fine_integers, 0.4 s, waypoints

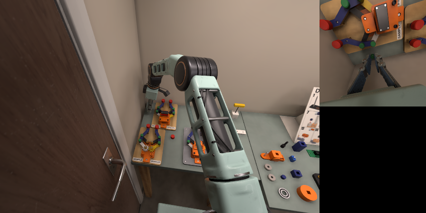R 623 297 846, 0 16 -99, -100 0 0, 14. Base. Camera -1 146 1537, 68 10 -73, 14 -99 0
62255,29741,84614,-21386,21386,1631,1392,0,0,0

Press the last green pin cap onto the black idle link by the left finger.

61630,27717,91873,-20631,22132,1620,766,-2,-10,0
